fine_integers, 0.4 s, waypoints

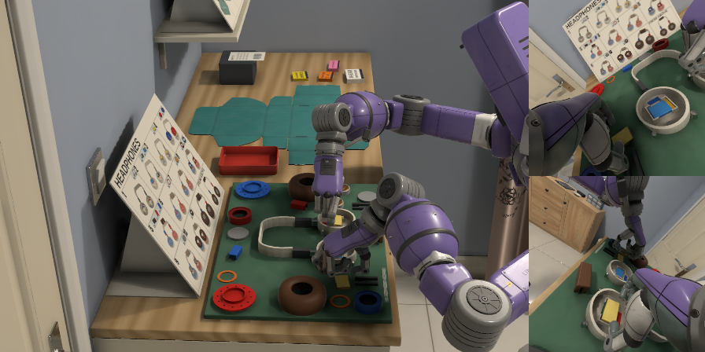R 527 -57 36, 0 1 -100, 9 100 1, 28, tips 16 17 107, 16 77 108, 6 44 74, -10 40 66. L 508 154 32, 0 0 -100, -100 -9 0, 20, tips 16 -23 107, 17 -71 108, 6 -43 74, -10 -40 66. Base. Camera 537 1467 988, 8 -87 -48, -100 -8 -3
52676,-5719,3640,-1443,-31369,-104,2832,1606,1690,10657,1638,7681,10808,623,4363,7417,-992,3986,6582,50833,15446,3170,23161,-21197,-4,1957,1642,-2262,10673,1693,-7102,10796,607,-4337,7416,-992,-4026,6591,0,0,0

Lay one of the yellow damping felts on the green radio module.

53675,-5722,6803,33,-31398,-61,2852,1595,1698,10655,1639,7610,10814,624,4365,7429,-994,3999,6526,50836,15455,3166,23159,-21197,-2,1946,1645,-2239,10682,1693,-7116,10802,610,-4345,7357,-990,-4026,6566,0,8,0
